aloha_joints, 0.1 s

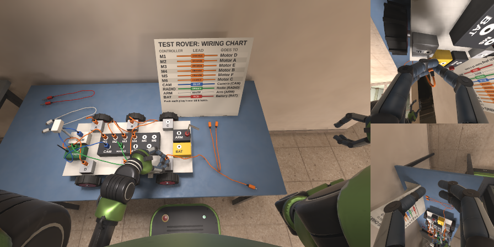R joints 70 15 119 66 -100 143, 375 -558 1086, 41 19 -89, -91 -4 -42, 24, tips 0 -22 145, 12 20 147, -12 20 146. L joints -14 -42 138 8 -33 -144, 338 78 946, 32 -58 -75, 95 25 21, 0, tips 0 9 144, 12 3 142, -12 -13 145. Torso joints 658. Base. Head -1 60. Camera 98 -3 1647, 50 -1 -87, -3 -100 0
[-0.242, -0.729, 2.416, 0.136, -0.573, -2.512, 0.00, 0.000, 0.009, 0.144, 0.012, 0.003, 0.142, -0.012, -0.013, 0.145, 1.221, 0.256, 2.077, 1.154, -1.751, 2.495, 0.19, 0.000, -0.022, 0.145, 0.012, 0.020, 0.147, -0.012, 0.020, 0.146, 0.658, 0.000, 0.000, 0.000, -0.026, 1.047]

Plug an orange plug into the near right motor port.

[-0.291, -0.778, 2.388, 0.025, -0.407, -2.447, 0.00, 0.000, -0.009, 0.136, 0.012, 0.011, 0.137, -0.012, 0.013, 0.131, 1.221, 0.256, 2.076, 1.154, -1.751, 2.495, 0.19, 0.000, -0.021, 0.145, 0.012, 0.020, 0.147, -0.012, 0.020, 0.146, 0.658, 0.000, 0.000, 0.000, -0.026, 1.047]
